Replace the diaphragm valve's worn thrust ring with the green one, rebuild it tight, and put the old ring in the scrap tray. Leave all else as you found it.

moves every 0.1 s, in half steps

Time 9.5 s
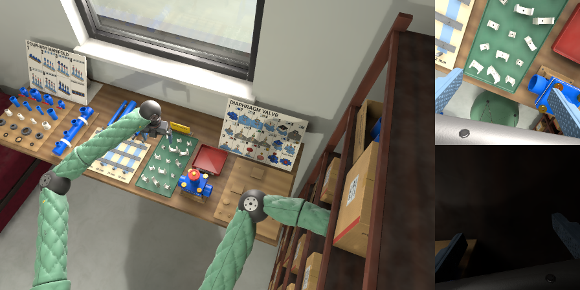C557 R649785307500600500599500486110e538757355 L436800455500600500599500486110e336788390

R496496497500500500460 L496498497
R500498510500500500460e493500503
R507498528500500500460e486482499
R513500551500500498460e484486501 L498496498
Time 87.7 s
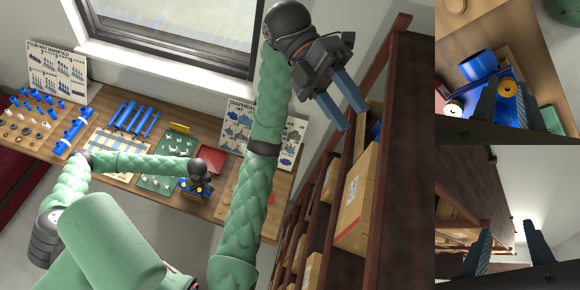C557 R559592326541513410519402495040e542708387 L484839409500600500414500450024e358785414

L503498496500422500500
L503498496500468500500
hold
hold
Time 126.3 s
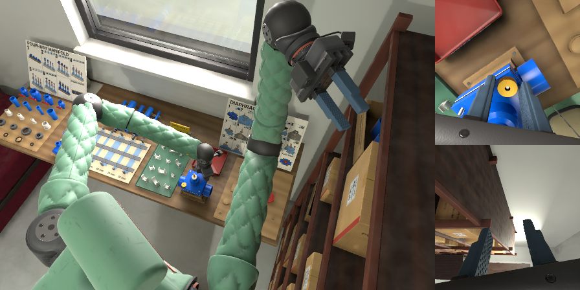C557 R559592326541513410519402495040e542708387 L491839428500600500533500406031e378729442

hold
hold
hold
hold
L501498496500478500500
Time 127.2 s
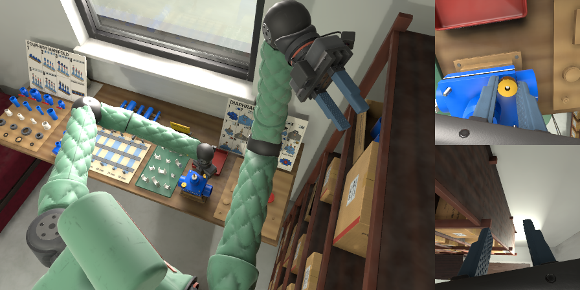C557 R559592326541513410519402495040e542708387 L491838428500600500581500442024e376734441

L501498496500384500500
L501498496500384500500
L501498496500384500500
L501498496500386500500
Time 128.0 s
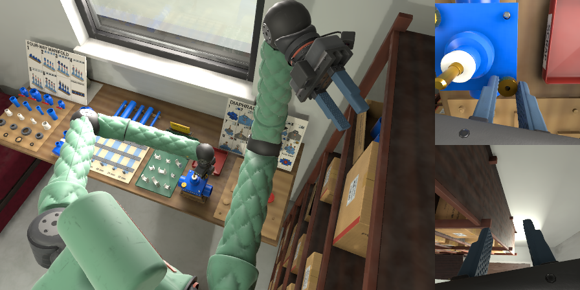C557 R559592326541513410519402495040e542708387 L491838428500600500556500583024e371747437

L501498496500384500500
L501498496500384498500
L501498496500386498500
L500498498500384500500e499536485
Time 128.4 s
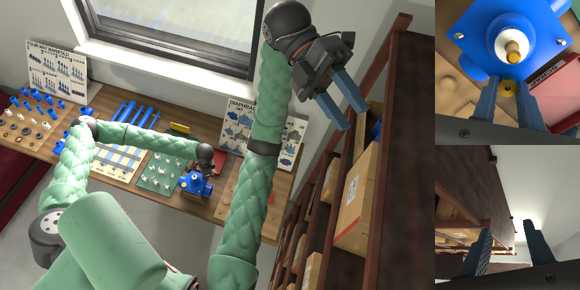C557 R559592326541513410519402495040e542708387 L491838428500600500464500593024e368755434

L501498496500384500500
L501498496500384500500
L501498496500382500500
L501498496500382500500e501538484
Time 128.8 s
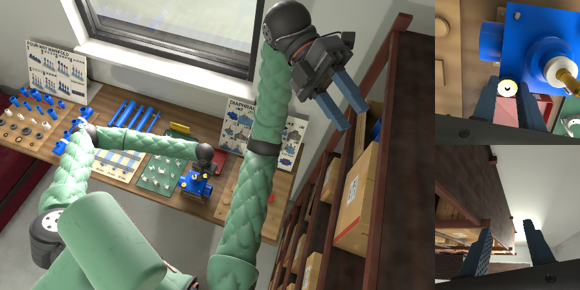C557 R559592326541513410519402495040e542708387 L491838428500600500406500534024e367762430

L501498496500384500500
L501498496500384500500
L501498496500386500500
L501498496500384500500
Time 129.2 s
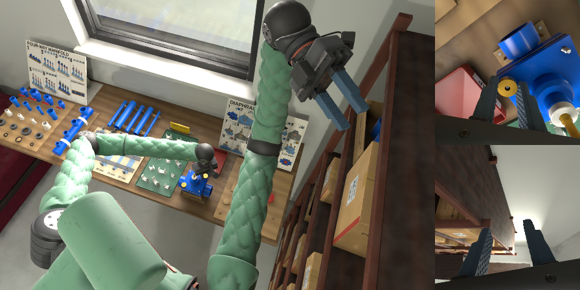C557 R559592326541513410519402495040e542708387 L491838428500600500413500451024e366771426

L501498496500400500500e504536480
L500498498500440500500
L500498498500480500500
hold
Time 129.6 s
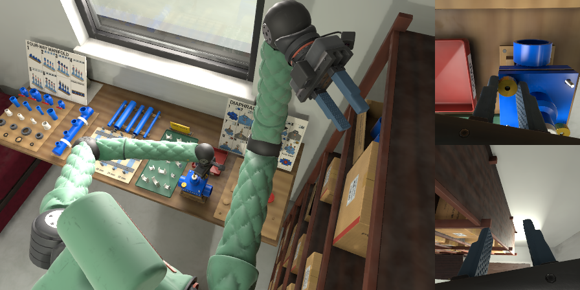C557 R559592326541513410519402495040e542708387 L491838428500600500444500417024e365775423

hold
L501498496500500500515
L501498496500500500507
hold
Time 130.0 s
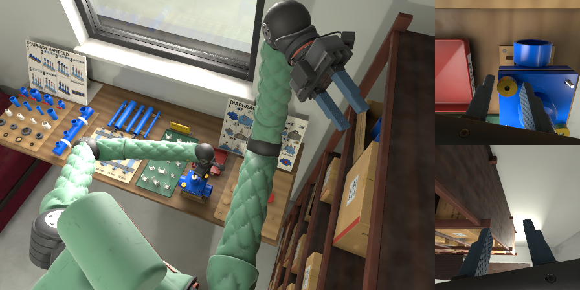C557 R559592326541513410519402495040e542708387 L491838427500600500445500417031e365775423

hold
L500496498500514500500
L500496498500556500500
L500496498500596500500
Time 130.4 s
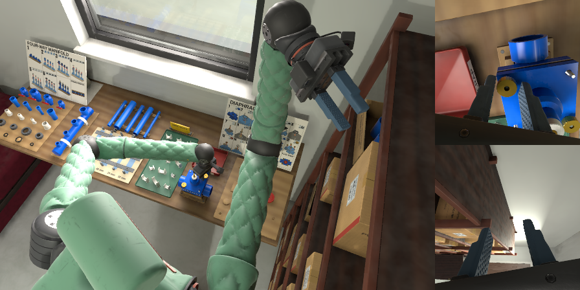C557 R559592326541513410519402495040e542708387 L491838428500600500425500434031e365774424

L500496498500614500500e512460525
L500496498500618500500
L500496498500618500500
L501498496500614500500e512462521
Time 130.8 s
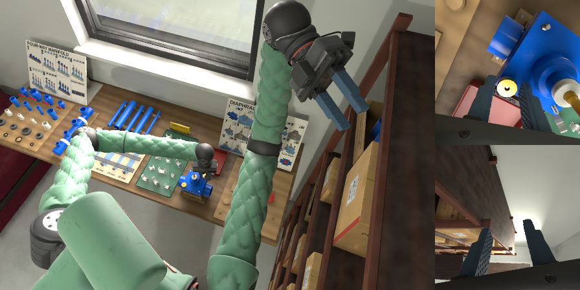C557 R559592326541513410519402495040e542708387 L491838428500600500400500504031e366765429

L501496496500614500500
L502496498500616500500
L502496498500618500500
L500496498500614500500e515466517
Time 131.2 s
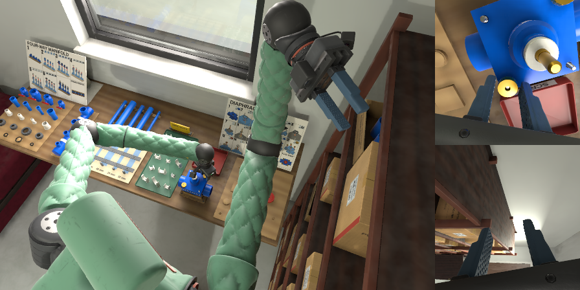C557 R559592326541513410519402495040e542708387 L491838428500600500445500584031e368757433

L500496498500614500500
L500496498500618500500
L501498496500618500500
L501498496500614500500e520468514
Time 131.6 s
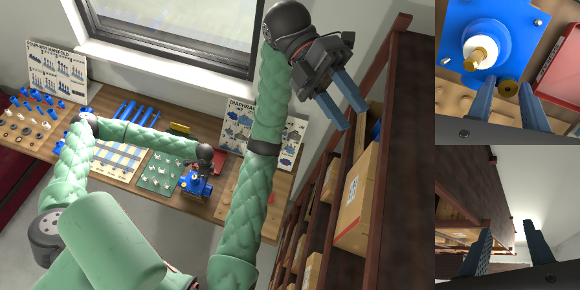C557 R559592326541513410519402495040e542708387 L491839428500600500518500598031e370750436

L500496498500614500500
L500496498500616502500
L501496496500616502500
L500496498500616500500
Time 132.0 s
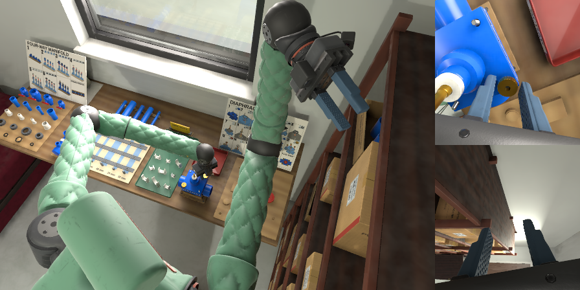C557 R559592326541513410519402495040e542708387 L491838428500600500585500552031e372742438

L500496498500618500500e520468512
L500496498500616500500
L501496496500614502500
L501498496500616502500
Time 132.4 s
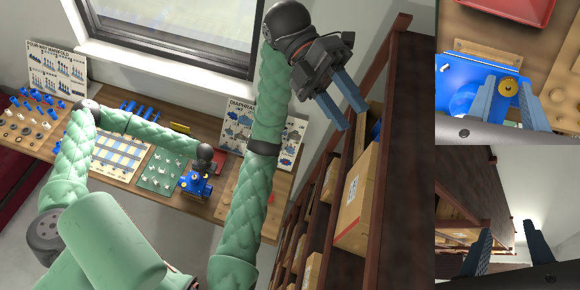C557 R559592326541513410519402495040e542708387 L491838428500600500592500460031e375735441

L503496496500616500500e523472508
L500498498500618500500
L500496498500608500484
L500498498500568500500
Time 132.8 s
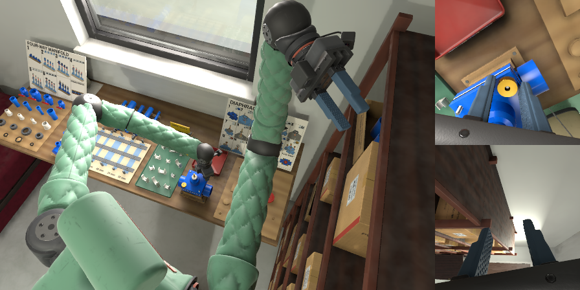C557 R559592326541513410519402495040e542708387 L491839428500600500542500409031e378729442

L500496498
hold
L499498496500492502500
L499498496500452502500
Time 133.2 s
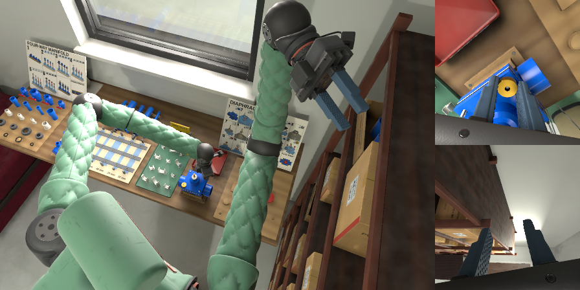C557 R559592326541513410519402495040e542708387 L491838428500600500537500407024e378729442

L501498496500410500500
L501498496500390500500e499532494
L499498496500384500500
L501498496500380500500
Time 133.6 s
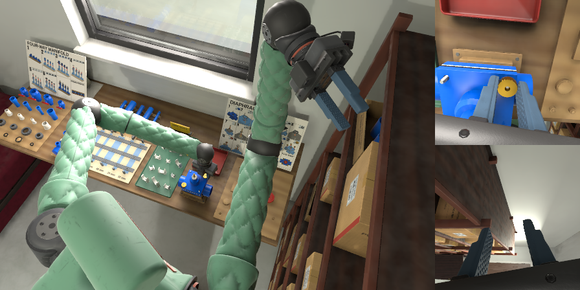C557 R559592326541513410519402495040e542708387 L491838428500600500593500463024e375734441

L501498496500382500500
L501498496500386500500e498536491
L501498496500384500500
L501498496500386500500
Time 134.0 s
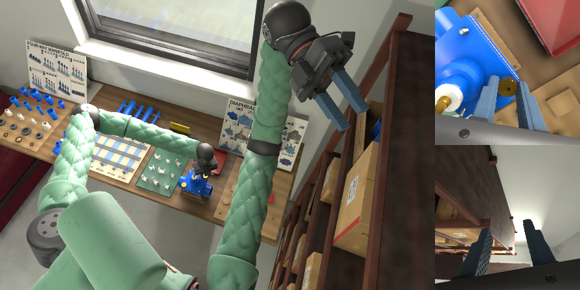C557 R559592326541513410519402495040e542708387 L491838428500600500594500535024e373741439

L501498496500384500500e496536489
L501498496500382500500
L501498496500382500500
L501498496500384500500
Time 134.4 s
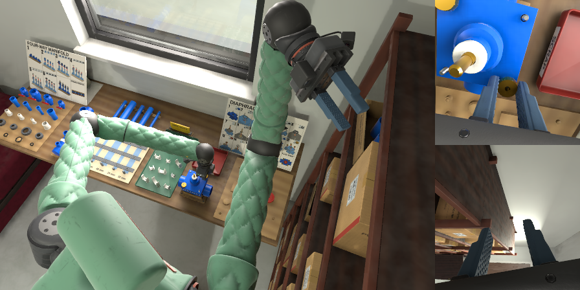C557 R559592326541513410519402495040e542708387 L491838428500600500525500597024e370748436

L501498496500384500500e498538487
L501498496500384500500
L501498496500384500500
L501498496500384500500e501536486
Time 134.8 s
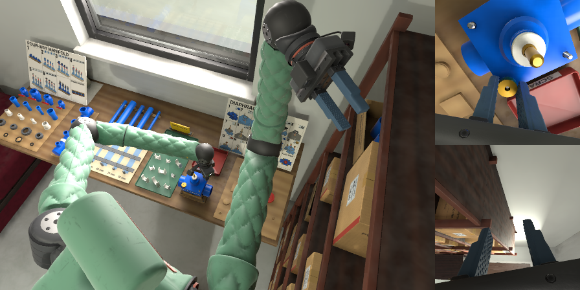C557 R559592326541513410519402495040e542708387 L491838428500600500443500582024e368755433

L501498496500384500500
L501498496500386500500
L501498496500386500500
L501498496500384500500
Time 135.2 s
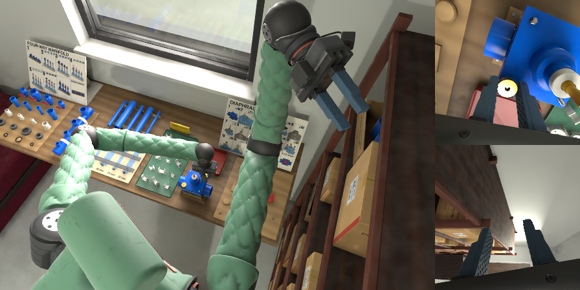C557 R559592326541513410519402495040e542708387 L491838428500600500401500512024e366763430

L501498496500382500500e503540482
L501498496500384500500
L501498496500384500500
L500498498500388500500
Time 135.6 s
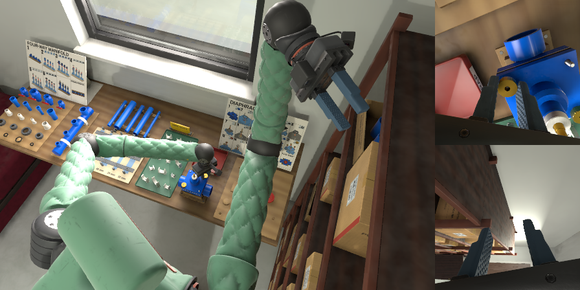C557 R559592326541513410519402495040e542708387 L491838428500600500419500441024e365771426

L500498498500422500500
L501498496500468500500
hold
L501498496500500500500
L500498498500500500515
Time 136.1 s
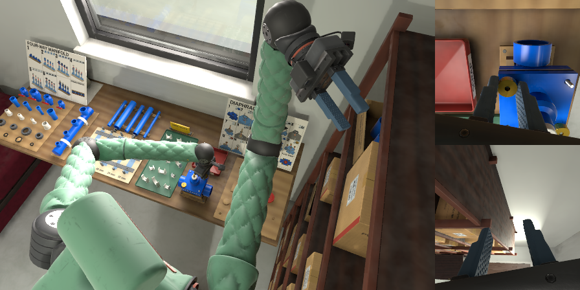C557 R559592326541513410519402495040e542708387 L491838428500600500444500417024e365776423

L500498498500500500507
hold
hold
L501496496502504500500e507494505
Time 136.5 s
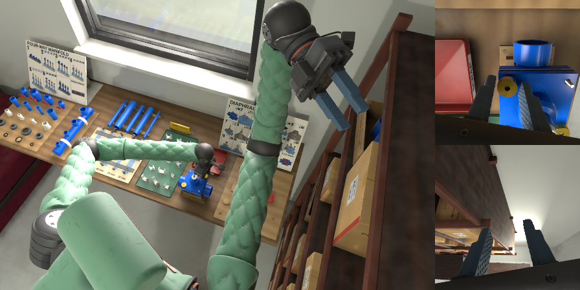C557 R559592326541513410519402495040e542708387 L491838428500600500444500417031e365776423

L501496496502538500500e510480514
L500496498500584500500
L500498498500610500500
L500496498500614500500
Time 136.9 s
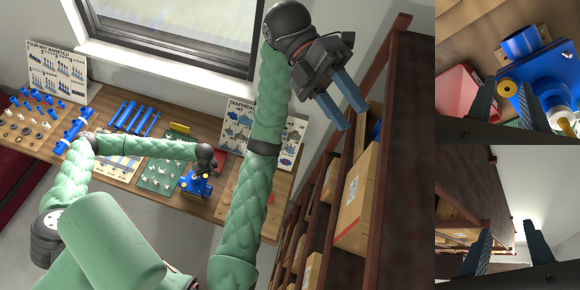C557 R559592326541513410519402495040e542708387 L491838428500600500411500454031e365770426

L500496498500616500500
L500496498500616500500e512458523
L501496496500618500500
L503496496500618500500
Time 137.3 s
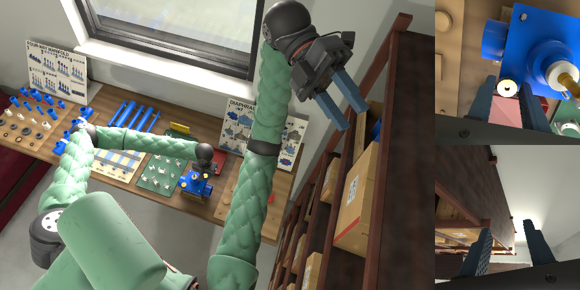C557 R559592326541513410519402495040e542708387 L491838428500600500407500536031e367761431

L501498496500618502500
L500496498500616500500e517464518
L500496498500616500500
L500496498500614500500
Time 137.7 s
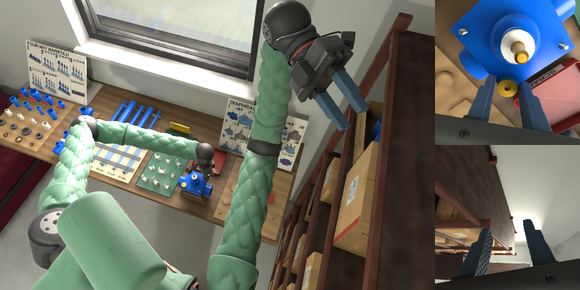C557 R559592326541513410519402495040e542708387 L491838428500600500477500597031e369753434

L501498496500616500500
L503496496500614500500e520470514
L501496496500616500500
L500496498500614500500
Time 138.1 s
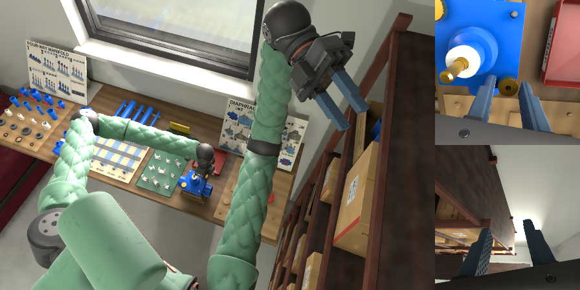C557 R559592326541513410519402495040e542708387 L491838427500600500559500581031e371746437

L500496498500616500500
L500496498500614500500e522468512
L500498498500614502500
L500496498500616500500
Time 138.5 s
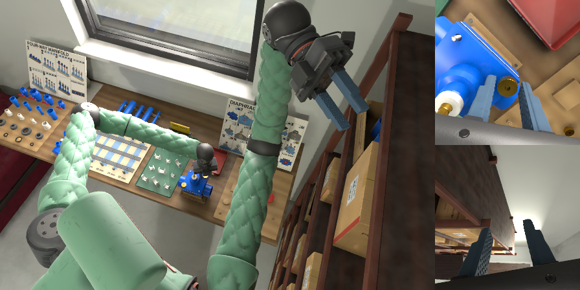C557 R559592326541513410519402495040e542708387 L491838428500600500599500510031e373739440

L501496496500616500500
L501496496500618500500e520470510
L500496498500616502500
L500498498500616502500
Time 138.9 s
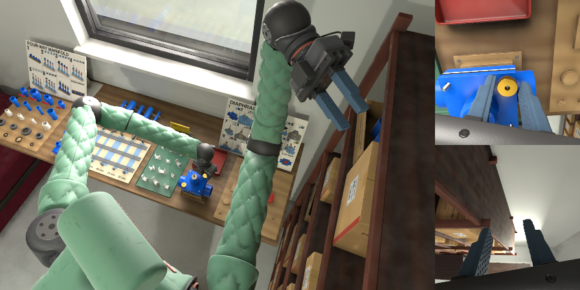C557 R559592326541513410519402495040e542708387 L491838428500600500573500431031e376732441

L500498498500614500484
L501496496500586500500
L501496496500540500500
hold
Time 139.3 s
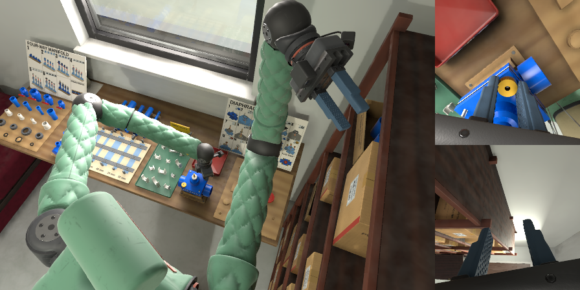C557 R559592326541513410519402495040e542708387 L491838428500600500531500405023e378728442

hold
L500498498500470500500e506508499
L500498498500424500500
L500498498500394500500
